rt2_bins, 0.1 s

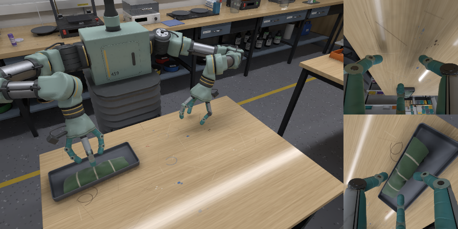R 464 -244 82, 33 3 -94, -94 -6 -33, 64, tips 0 -40 146, 35 20 147, -35 20 147. L 392 191 44, 4 -42 -91, 83 52 -20, 89, tips 0 53 146, 46 -26 147, -45 -26 146. Base. Camera 1013 -231 628, -70 37 -61, 47 88 0

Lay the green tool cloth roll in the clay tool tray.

0 128 128 128 128 128 128 140 128 128 128 128 128 128 128 128 128 128 128 128 128 128 128 95 128 128 128 128 128 128 128 128 128 128 128 128
